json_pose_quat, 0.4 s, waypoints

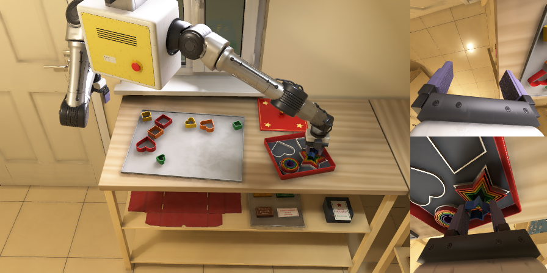R 245 -700 74, 0 0 -100, 29 -96 0, 43. L 111 324 148, 0 0 -100, 0 -100 0, 94. Base. Camera -1067 -747 1319, 66 29 -69, 40 -92 0
{"right": {"position": [0.245, -0.700, 0.074], "rotation": [0.001, -0.989, -0.149, 0.000], "gripper": 0.043}, "left": {"position": [0.111, 0.324, 0.148], "rotation": [0.000, -1.000, 0.000, 0.000], "gripper": 0.094}, "base": [0.000, 0.000, 0.000]}

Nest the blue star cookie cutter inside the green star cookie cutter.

{"right": {"position": [0.247, -0.704, 0.065], "rotation": [0.001, -0.988, -0.153, 0.000], "gripper": 0.040}}
